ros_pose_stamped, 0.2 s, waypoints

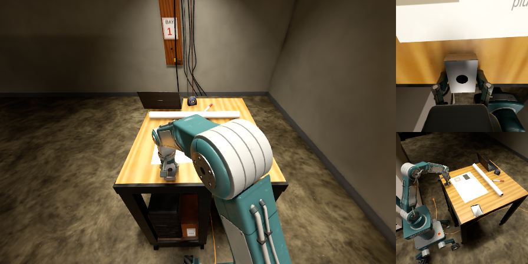R 446 268 23, -1 -1 -100, 5 -100 1, 50. Base. Head -1 39. Camera 28 155 579, 78 -2 -63, -2 -100 0
pose: {position: {x: 0.4456, y: 0.2684, z: 0.0235}, orientation: {x: 1.000, y: 0.027, z: -0.004, w: 0.003}}
gripper: {position: 0.0495}
base: {forward: 0.0000, left: 0.0000, turn_left: 0.000}
head: {pan: -0.021, tilt: 0.679}

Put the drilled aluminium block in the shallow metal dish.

pose: {position: {x: 0.4530, y: 0.2454, z: 0.0478}, orientation: {x: 0.999, y: 0.053, z: -0.005, w: 0.000}}
gripper: {position: 0.0320}
base: {forward: 0.0001, left: 0.0000, turn_left: 0.000}
